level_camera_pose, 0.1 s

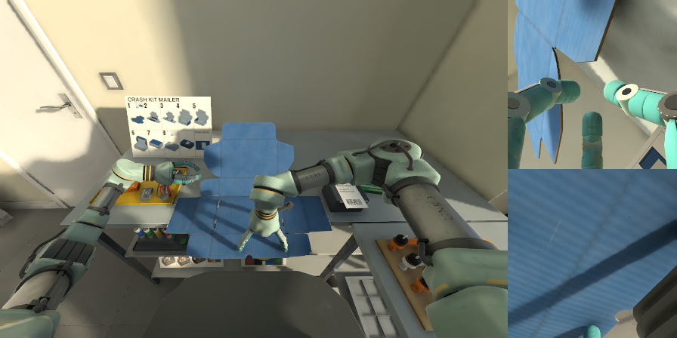R 28 549 274, -3 100 3, 0 3 -100, 142, tips 0 -82 146, 71 41 146, -71 41 147. L -237 488 507, 86 37 35, -38 92 -6, 24, tips 0 20 146, 17 -10 147, -17 -10 147. Base. Head 0 42. Camera 1410, 0 67 74, 100 0 0
R507637319497600503500503400142t500500500i500500500m500500500 L441622377586537535462592494024t500500500i500500500m500500500 B500500500 E500500

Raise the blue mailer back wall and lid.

R507641318497600495501495400133t500511504i497500501 L442623377586537535463593492020t500498500i497502499m502502499
